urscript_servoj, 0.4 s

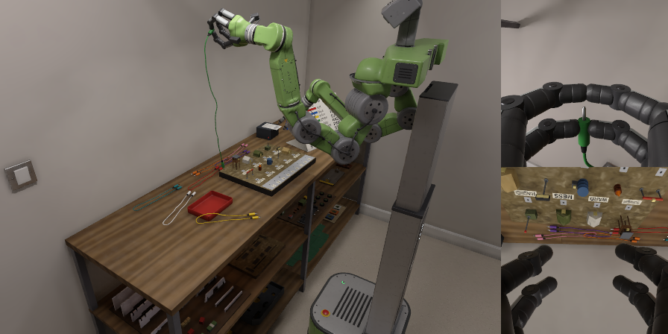R joints -15 -30 77 84 30 -112 -46, 549 -100 295, 64 6 -77, -9 100 0, 60, tips 18 -38 147, 18 38 147, -18 38 147, -18 -38 147. L joints 45 26 83 58 74 -91 47, 560 427 794, 100 0 8, 7 -49 -87, 0, tips 18 6 130, 18 -4 130, -18 -11 128, -18 11 128. Torso joints 821. Base. Camera -244 1390 921, 50 -73 -47, -83 -56 0
servoj([-0.2603, -0.5205, 1.3493, 1.4633, 0.5310, -1.9569, -0.8012]) # right
rq_move(133) # right
set_thumb([0.018, -0.038, 0.147]) # right
set_index([0.018, 0.038, 0.147]) # right
set_middle([-0.018, 0.038, 0.147]) # right
set_ring([-0.018, -0.038, 0.147]) # right
servoj([0.7888, 0.4498, 1.4558, 1.0132, 1.2876, -1.5863, 0.8233]) # left
rq_move(255) # left
set_thumb([0.018, 0.006, 0.130]) # left
set_index([0.018, -0.004, 0.130]) # left
set_middle([-0.018, -0.011, 0.128]) # left
set_ring([-0.018, 0.011, 0.128]) # left
set_torso([0.821])
set_base([0.000, 0.000, 0.0000])

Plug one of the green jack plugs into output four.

servoj([-0.2600, -0.5218, 1.3496, 1.4647, 0.5314, -1.9572, -0.8012]) # right
rq_move(134) # right
servoj([0.7888, 0.4579, 1.4370, 1.0331, 1.2893, -1.5953, 0.8329]) # left
rq_move(254) # left
set_thumb([0.018, 0.000, 0.126]) # left
set_index([0.018, 0.007, 0.123]) # left
set_middle([-0.018, -0.003, 0.124]) # left
set_ring([-0.018, 0.003, 0.124]) # left
set_base([0.000, 0.000, 0.0002])
